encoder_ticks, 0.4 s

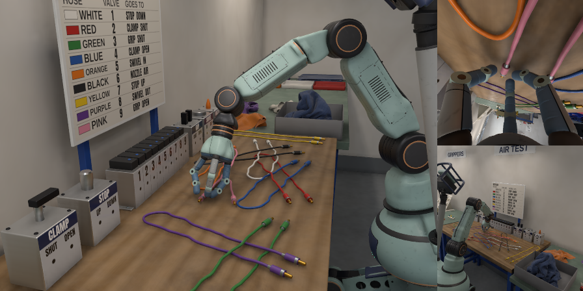R joints -21 15 97 30 43 -164, 488 287 25, 11 48 -87, -96 27 3, 21, tips 0 -34 147, 11 6 147, -8 5 147. Torso joints 73. Base. Camera 179 1203 461, 28 -91 -30, -96 -29 -1
1812,2221,3150,2391,2539,178,21,0,-34,147,11,6,147,-8,5,147,73,0,0,2048

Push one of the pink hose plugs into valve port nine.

1815,2224,3152,2401,2537,168,21,0,-34,147,11,6,147,-9,5,147,73,0,0,2048
